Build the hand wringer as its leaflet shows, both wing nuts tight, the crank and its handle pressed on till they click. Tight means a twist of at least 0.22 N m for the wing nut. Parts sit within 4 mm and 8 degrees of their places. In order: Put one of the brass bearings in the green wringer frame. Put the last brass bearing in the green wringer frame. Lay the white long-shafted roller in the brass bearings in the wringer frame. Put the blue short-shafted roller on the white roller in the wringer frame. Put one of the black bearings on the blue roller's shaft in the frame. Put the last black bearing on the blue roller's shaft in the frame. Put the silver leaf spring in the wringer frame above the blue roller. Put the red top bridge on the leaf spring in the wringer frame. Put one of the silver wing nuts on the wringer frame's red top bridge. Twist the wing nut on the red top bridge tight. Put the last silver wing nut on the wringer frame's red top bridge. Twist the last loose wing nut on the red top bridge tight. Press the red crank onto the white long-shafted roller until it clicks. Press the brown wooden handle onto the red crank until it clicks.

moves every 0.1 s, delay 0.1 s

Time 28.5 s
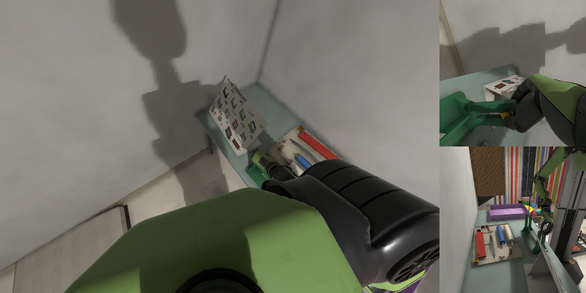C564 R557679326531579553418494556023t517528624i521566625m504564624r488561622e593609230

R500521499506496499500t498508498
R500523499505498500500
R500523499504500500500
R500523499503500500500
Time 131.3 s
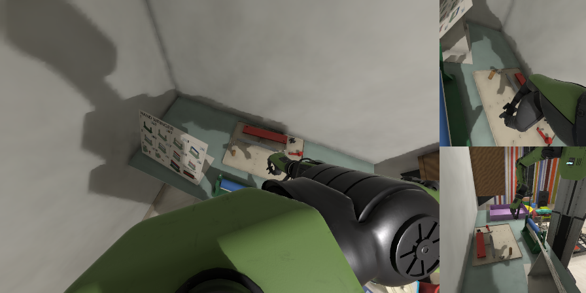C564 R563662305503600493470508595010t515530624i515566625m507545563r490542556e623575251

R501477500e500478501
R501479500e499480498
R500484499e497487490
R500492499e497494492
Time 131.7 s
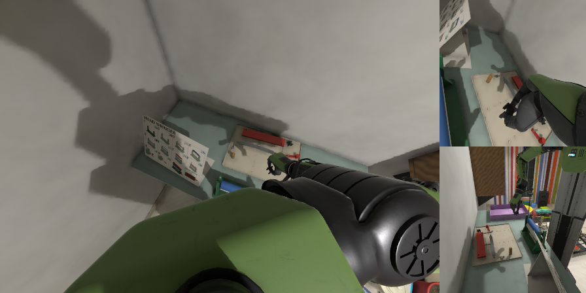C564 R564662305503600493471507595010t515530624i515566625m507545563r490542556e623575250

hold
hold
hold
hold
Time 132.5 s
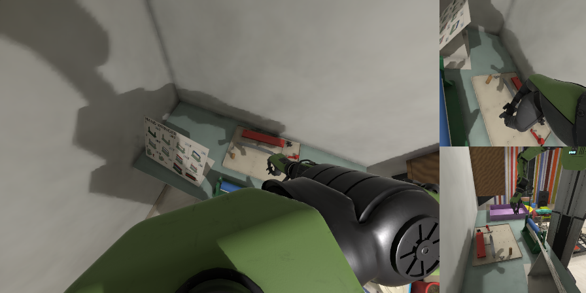C564 R564663305502600494471507595010t515530624i515566625m507545563r490542556e622575248

B492500532
B489500542
B487499550
R499499500 B485499558
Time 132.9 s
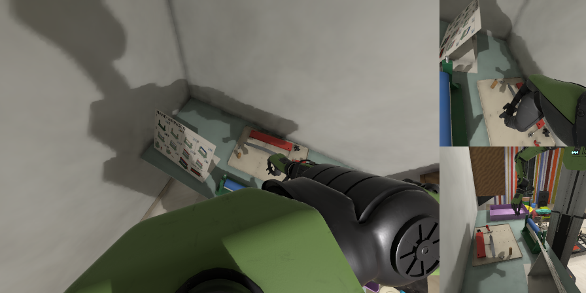C564 R564663305502600494471507595010t515530624i515566625m507545563r490542556e623575247

B484499563
B482499569
R500500500500499500500 B481499573
B480499577
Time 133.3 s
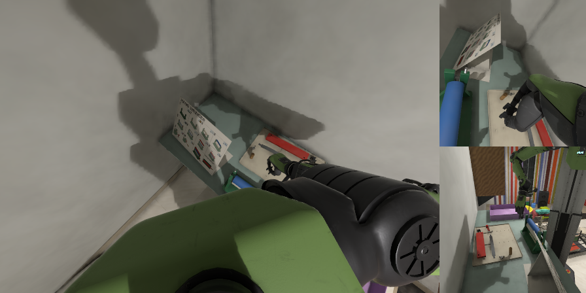C564 R564663305502600494470507595010t515530624i515566625m507545563r490542556e623575246

B480498579
B479498580
B480498577
B481499574
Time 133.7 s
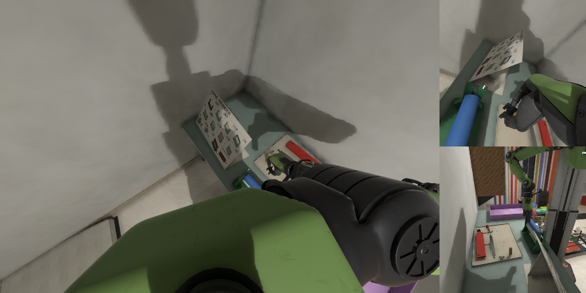C564 R564663305502600494470507595010t515530624i515566625m507545563r490542556e623575247

B481499571
B482499567
B484499562
B486499554
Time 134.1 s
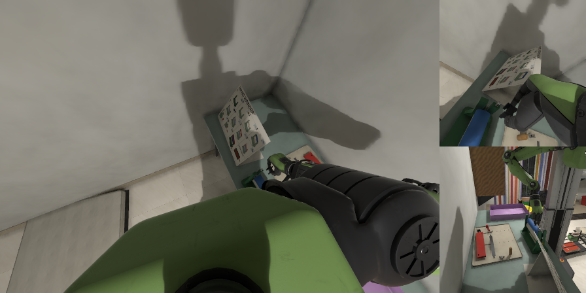C564 R564663306502600494470507595010t515530624i515566625m507545563r490542556e623575247

B488499545
B491499536
B493499527
B496499517
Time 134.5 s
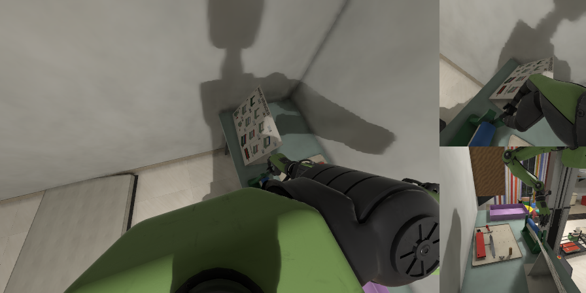C564 R564663306502600494470507595010t515530624i515566625m507545563r490542556e623575248

R500500500500501500500 B498500507
hold
hold
R500500500
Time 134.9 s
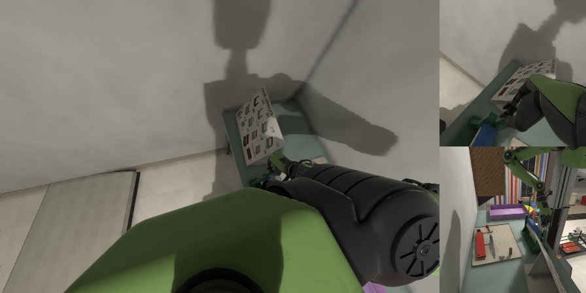C564 R564663305503600494471507595010t515530624i515566625m507545563r490542556e622575249

R500502500
R500504499
R501505498501500501500
R501506499
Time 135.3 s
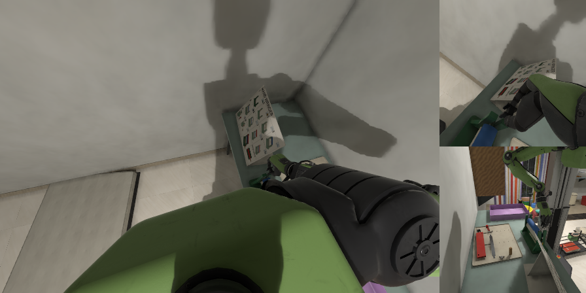C564 R564664305502600494471506595010t515530624i515566625m507545563r490542556e622576247

R501505499501500501500
R501505499
R500506499501500501500
R500505499
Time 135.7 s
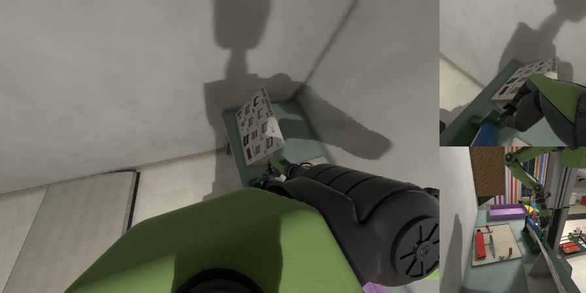C564 R564667305501600495470505595010t515530624i515566625m507545563r490542556e621578244

R500505499501500500500
R500506499501500500500
R500506499501500501500
R500505500501500501500
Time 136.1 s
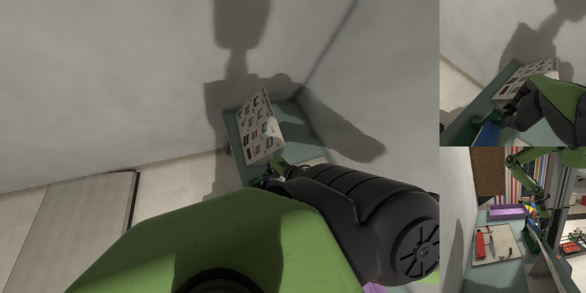C564 R564669304500600497470503595010t515530624i515566625m507545563r490542556e619581240

R500505500501500500500
R499505500501500500500
R499505500
R500506500501500500500
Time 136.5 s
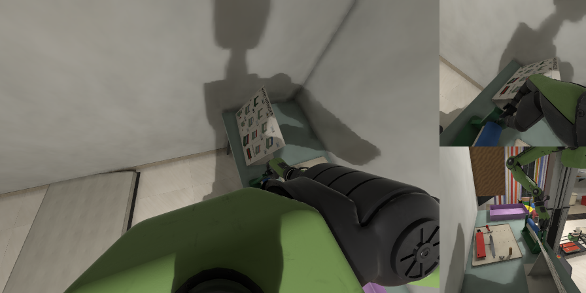C564 R564672304499600498470501596010t515530624i515566625m507545563r490542556e617584237

R500506500
R500505500501501500500
R500505500
R499505499501500500500
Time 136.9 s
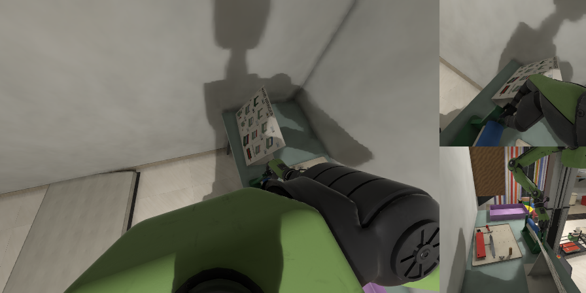C564 R564674305499600500471500596010t515530624i515566625m507545563r490542556e614587235

R499505499
hold
hold
hold
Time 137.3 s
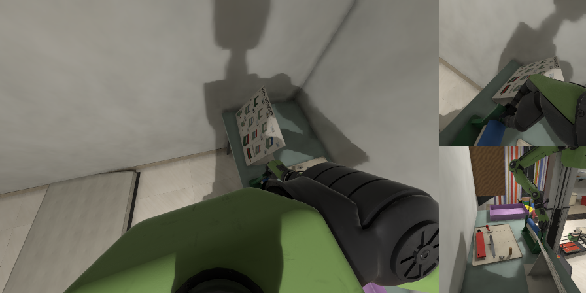C564 R564676304499600501471499596010t515530624i515566625m507545563r490542556e612589233

R500494501499500500500
R500488501498500500500
R500487500498499500500
R500489500498499500500
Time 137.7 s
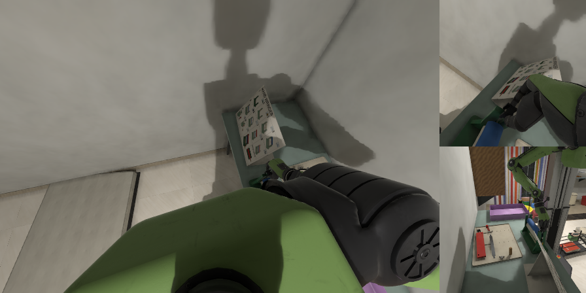C564 R564673305499600499471501596010t515530624i515566625m507545563r490542556e615586235

R500492500498500499500
R500495500
R499497500
hold
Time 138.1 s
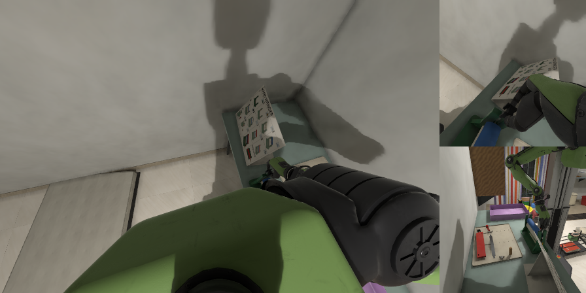C564 R564669304500600497470503595010t515530624i515566625m507545563r490542556e618582240

hold
R500500500
hold
R500501501
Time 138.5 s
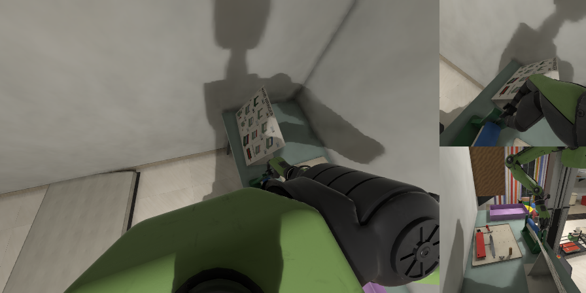C564 R564669304500600497470503595010t515530624i515566625m507545563r490542556e618582240

R501503501501500499500
R501504501
R500505500501500500500
R499506500501500500500
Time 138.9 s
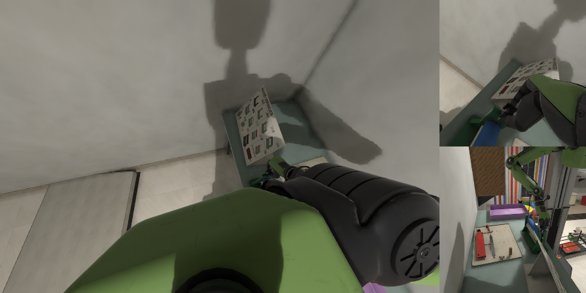C564 R565671305501600498470502595010t515530624i515566625m507545563r490542556e617583239

R499506500501500500500
R500505500501500500500
R500505499
R500505500501500500500
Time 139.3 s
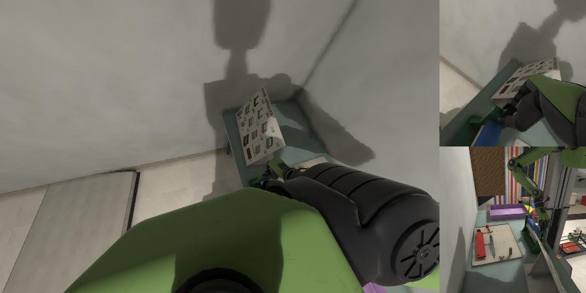C564 R565673305501600499471501596010t515530624i515566625m507545563r490542556e615586236

R500505500
R499505500
R499505500501500500500
hold
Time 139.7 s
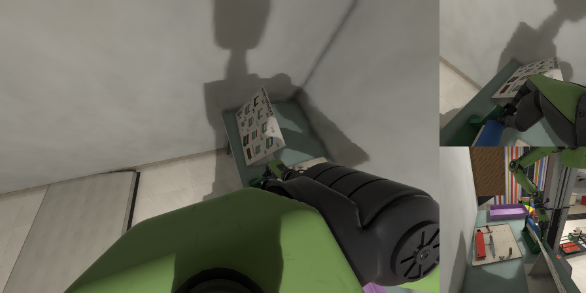C564 R564675305501600501471499596010t515530624i515566625m507545563r490542556e613589233

hold
hold
R500504500t500512497r500501500
R500507499501501500500t500511497i502488497
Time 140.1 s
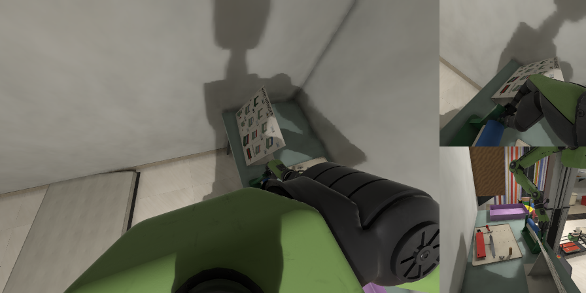C564 R565676305501600501471499596010t515530624i515566625m507545563r490543556e612590232

R500509499t500510497
R500510500501500499500i501489497
R500511500501500499500
R500510500i501490497
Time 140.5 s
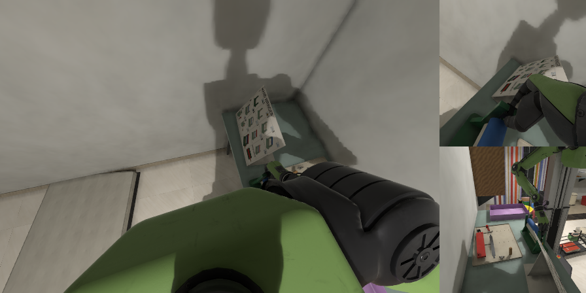C564 R565680305502600503471498596011t515529624i516565625m507545563r490543556e608593229

R500507500501501500500t500510498
R500505500
hold
hold
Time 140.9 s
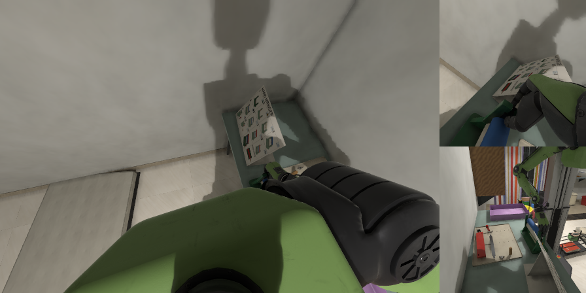C564 R564683305502600504472497596011t514529624i515565625m507545563r490543556e605596228

R502503500
hold
R500500500
hold
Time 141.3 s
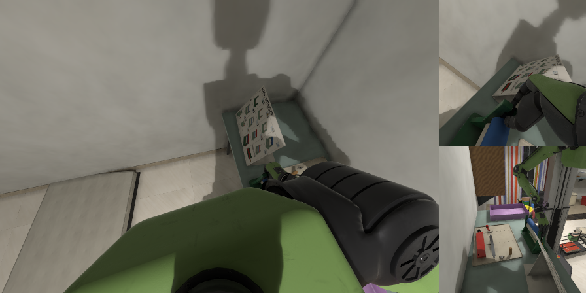C564 R564682305502600504472497596011t514530624i515566625m507545563r490543556e605596228

hold
hold
R500500500500500500500
hold
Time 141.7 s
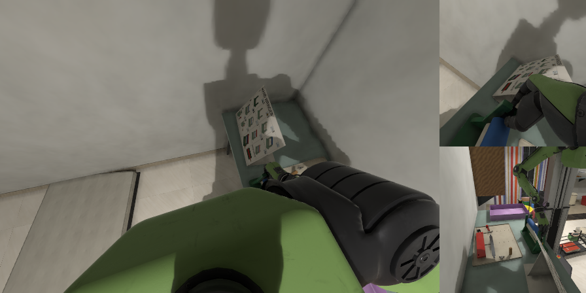C564 R564682305502600503472497596011t514529624i515565625m507545563r490543556e605596227

hold
hold
Rt502509497i501491498
R500501500t501505499i501496499
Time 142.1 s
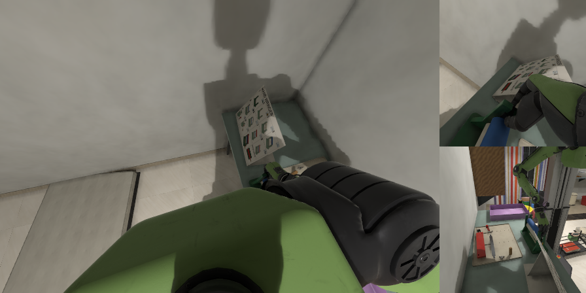C564 R564682305502600503472497596011t514529625i515565625m507545563r490543556e605596227

R502502500t500499500i500501500
R502502500t500498500i500501500
Rt500497500i500502500
Rt500495500i500503500
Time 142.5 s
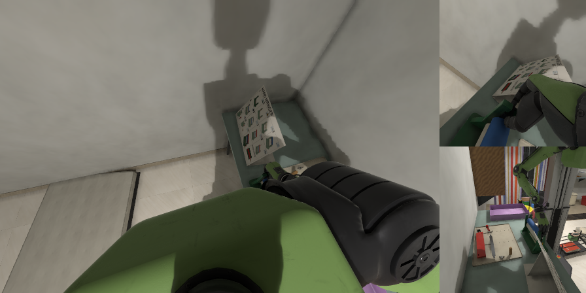C564 R564683305502600504472497596013t515529624i515568625m507545563r490543556e605596228

Rt500488500i500508500m500499503r500499503
Rt500487500i500506500m500499505r500499505
R502502499t500488500m499499510r500499505
Rt500492500m499500510r500499505
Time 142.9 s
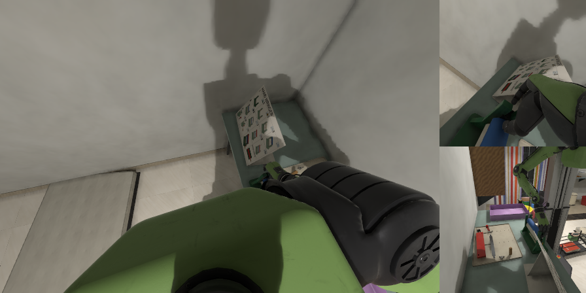C564 R564683305502600504472497596026t515519624i515575625m507544566r490542560e605597228

Rm499501509
R502498499m500501508
R502491499498499500500t500502500r500499504
R502484499t500505500r500498505
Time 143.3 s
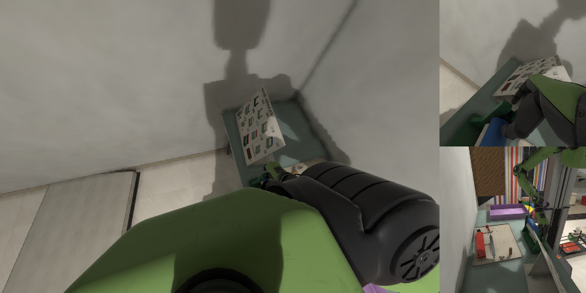C564 R564682305502600503472498596032t515513624i515575625m506544578r490541563e606596228

R502480500497499501500m500501501r500499503
R501477500497500500500m500501498r500500501
R499474500496501499500m500500497
R499472500495501498500m500500497r500500499
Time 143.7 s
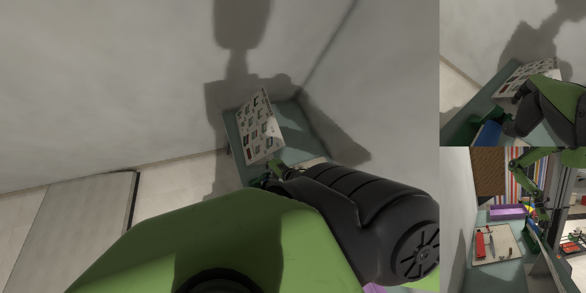C564 R565672305502600499471502596028t515518624i515575625m506545578r490540567e613588234

R499472501495500497500m500499498
R499480501497500497500m500499498
hold
R500498499
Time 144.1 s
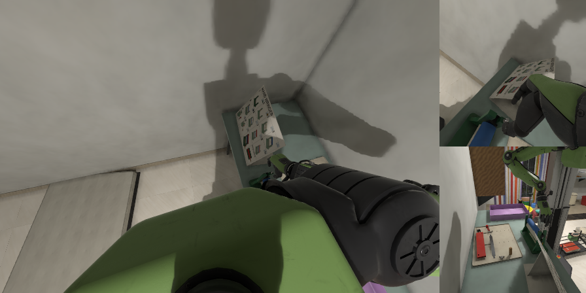C564 R564663305506600493472508596027t515518624i515575625m506544575r490540566e622576247

hold
hold
B501500496
B503500487
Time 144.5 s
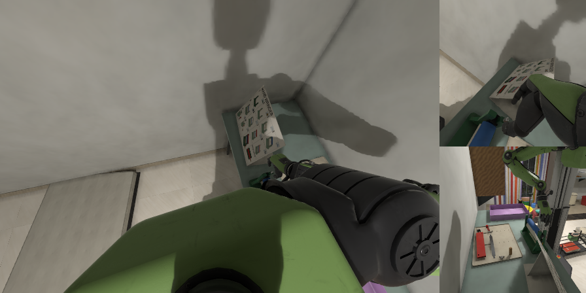C564 R564662305506600493472508596027t515518624i515575625m506544575r490540566e622576248

B506500474
R500500500500500500500 B510500461
B513499449
B515499440
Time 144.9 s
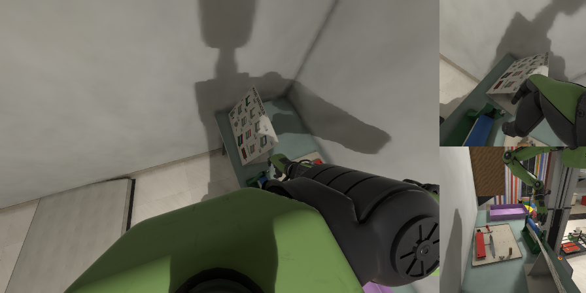C564 R564662305506600493472508596027t515518624i515575625m506544575r490540566e622576250

B516499434
R501500500 B517499429
B518499426
B518499426
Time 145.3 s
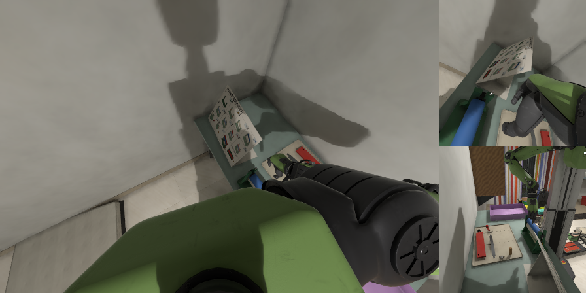C564 R565663305506600493472509596027t515518624i515575625m506544575r490540566e622575251

B518499428
B517499432
B515499440
B512499449
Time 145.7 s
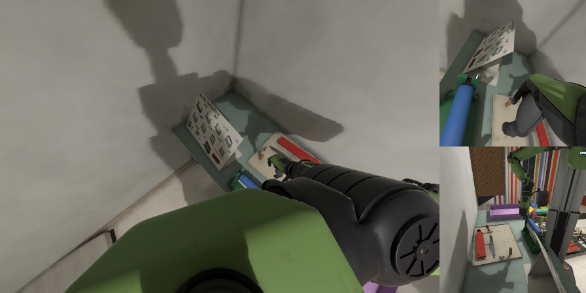C564 R565663305506600493472509596027t515518624i515575625m506544575r490540566e622575250

B510499460
B507499472
B504500484
R499499500
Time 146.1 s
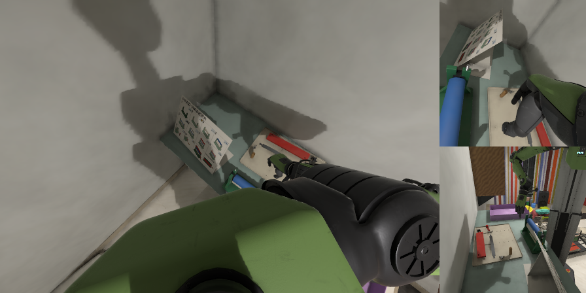C564 R565663305506600493472509596027t515518624i515575625m506544575r490540566e622575249

hold
hold
hold
hold
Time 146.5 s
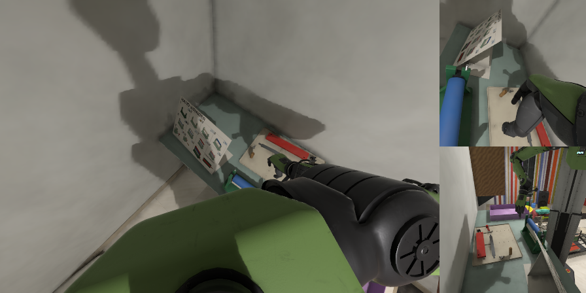C564 R565662305506600493472509596027t515518624i515575625m506544575r490540566e622575249

R500504500e500504500
R500511500e500511500
R499518500e499519498
R499524500e497526494
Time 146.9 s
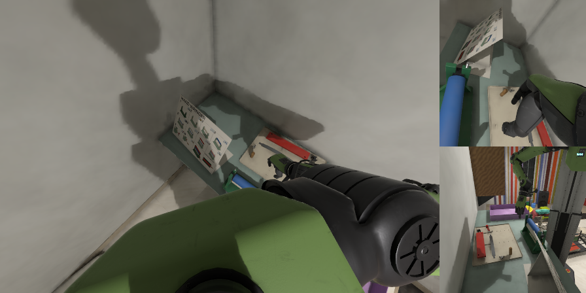C564 R565663305506600493472509596027t515518624i515575625m506544575r490540566e622575248

R500527500e497528492
R499525501e497526495
R499523501e499524498
R499522500e500521500
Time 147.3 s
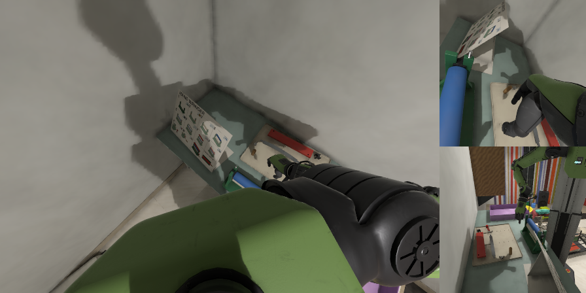C564 R565664305506600494472508596027t515518624i515575625m506544575r490540566e621576246

R499521500e501519502
R500516500e504514509
R500509500e504507510
Re502502505
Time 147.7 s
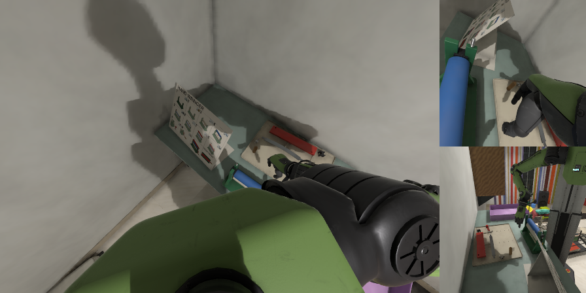C564 R565663305506600493472509596027t515518624i515575625m506544575r490540566e622575247

hold
hold
hold
hold
